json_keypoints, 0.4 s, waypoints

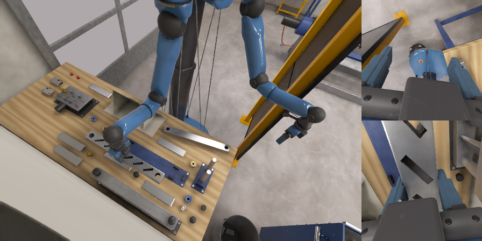R 295 -582 1018, 0 0 -100, 52 -85 0, 50. L 623 231 1069, 0 0 -100, 0 -100 0, 94. Base. Camera 686 -559 1884, -43 33 -84, 49 87 9
{"right": {"points": [294.9, -582.4, 1137.8, 277.1, -552.1, 1017.8, 313.7, -611.7, 1017.7]}, "left": {"points": [623.0, 231.0, 1188.7, 622.9, 174.0, 1068.7, 622.9, 288.0, 1068.7]}, "base": [0.0, 0.0, 0.000]}

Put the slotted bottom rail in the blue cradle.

{"right": {"points": [294.1, -582.3, 1139.8, 280.3, -558.4, 1019.8, 309.1, -605.3, 1019.8]}, "left": {"points": [622.5, 231.3, 1188.9, 622.5, 174.3, 1068.9, 622.5, 288.3, 1068.9]}, "base": [45.3, 27.3, -0.003]}
